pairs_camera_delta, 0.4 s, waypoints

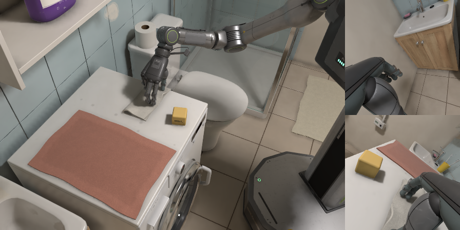R -64 -89 1370, -5 73 69, -44 60 -67, 82, tips 18 8 148, 28 107 149, 7 107 149, -12 48 78, -26 46 71. L 227 445 714, -1 66 75, 95 -24 22, 114, tips 18 13 147, 25 -124 148, 5 -124 149, -15 -125 145, -33 -123 122. Camera 992, 1 -67 -75

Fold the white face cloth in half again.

R: position x=+4 y=-6 z=+10 rotation rx=-0.3 ry=+0.0 rz=+0.0 grip=+2 thumb thumb_x=+0 thumb_y=-4 thumb_z=+0 index index_x=+0 index_y=-2 index_z=+0 middle middle_x=+0 middle_y=-3 middle_z=+0 ring ring_x=+0 ring_y=+0 ring_z=+0 little little_x=+0 little_y=+0 little_z=+0 | L: position x=+0 y=-1 z=+0 rotation rx=-0.1 ry=+0.0 rz=+0.1
